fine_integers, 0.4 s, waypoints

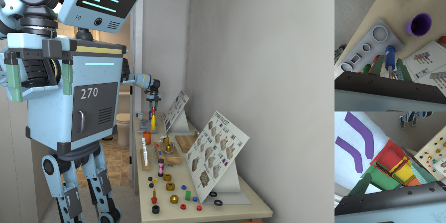R 337 -428 1232, 0 0 -100, 0 100 0, 110. L -96 802 917, -1 -1 -100, 39 92 -1, 36. Base. Camera 809 -761 1317, -44 87 -22, 89 45 4
33681,-42813,123196,0,31407,25,11000,-9560,80227,91734,-6310,-30691,205,3646,0,0,0

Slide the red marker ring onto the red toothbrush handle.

33743,-42813,123240,25,31410,27,11000,-9587,80146,96498,-6315,-30783,57,3646,1,8,0
